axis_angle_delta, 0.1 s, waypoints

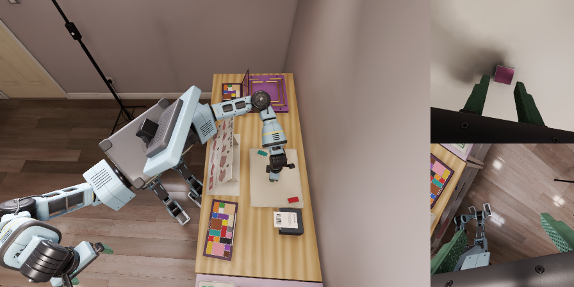R 359 -398 530, 0 0 -100, 0 -100 0, 110. L 475 413 41, 0 1 -100, 57 -82 -1, 37. Base. Camera 690 -109 1310, -41 30 -86, 69 72 -7

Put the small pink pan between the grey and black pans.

right position: 0.0 0.0 0.1; rotation: 0.43 -0.85 -0.31 0.1
left position: 0.2 0.0 -0.2; rotation: -0.16 -0.98 -0.09 0.4
base: 0.0 0.0 -0.1
